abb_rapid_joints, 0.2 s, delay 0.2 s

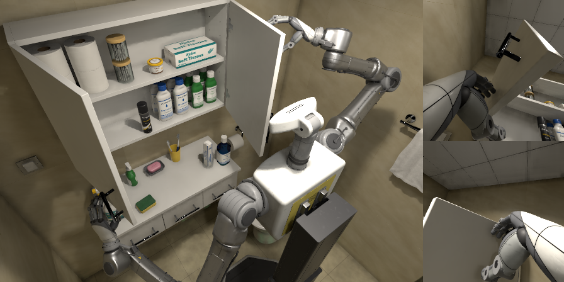R joints 128 103 -62 137 83 -40 87, 388 -147 1790, 51 70 -50, 63 10 77, 75, tips 11 5 134, 25 96 135, 6 97 135, -11 97 131. L joints -17 33 27 98 5 49 91, 421 575 1307, 77 -59 23, -14 -52 -84, 76, tips 11 -5 134, 25 -97 135, 6 -97 136, -11 -98 131. Torso joints 931. Camera -284 575 2171, 61 -41 -68, -56 -83 0
T_ROB_R: MoveAbsJ [127.8,102.7,-61.6,137.4,82.7,-40.3,87.4], vmax, fine, tool0;
T_ROB_R: g_MoveTo 74.9;
T_ROB_R: Set_thumb [11.2,5.4,134.0];
T_ROB_R: Set_index [25.1,96.1,135.3];
T_ROB_R: Set_middle [6.5,96.8,135.4];
T_ROB_R: Set_ring [-11.3,97.5,131.3];
T_ROB_L: MoveAbsJ [-17.4,33.4,26.7,98.4,4.6,49.0,91.4], vmax, fine, tool0;
T_ROB_L: g_MoveTo 75.8;
T_ROB_L: Set_thumb [11.1,-4.9,133.5];
T_ROB_L: Set_index [25.1,-97.1,135.4];
T_ROB_L: Set_middle [6.3,-96.6,135.5];
T_ROB_L: Set_ring [-11.5,-97.7,131.1];
Set_torso [931.0];

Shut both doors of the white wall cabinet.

T_ROB_R: MoveAbsJ [125.4,85.3,-63.9,138.2,54.2,-52.2,105.4], vmax, fine, tool0;
T_ROB_R: g_MoveTo 75.3;
T_ROB_R: Set_thumb [11.5,5.6,134.0];
T_ROB_R: Set_index [24.8,96.8,135.4];
T_ROB_R: Set_middle [6.5,96.2,135.4];
T_ROB_R: Set_ring [-11.3,96.8,131.3];
T_ROB_L: MoveAbsJ [-14.9,24.2,23.3,109.3,-4.6,37.7,83.0], vmax, fine, tool0;
T_ROB_L: g_MoveTo 75.7;
T_ROB_L: Set_thumb [10.6,-4.1,133.6];
T_ROB_L: Set_index [25.6,-96.2,135.3];
T_ROB_L: Set_middle [6.3,-96.7,135.6];
T_ROB_L: Set_ring [-11.4,-98.0,131.1];
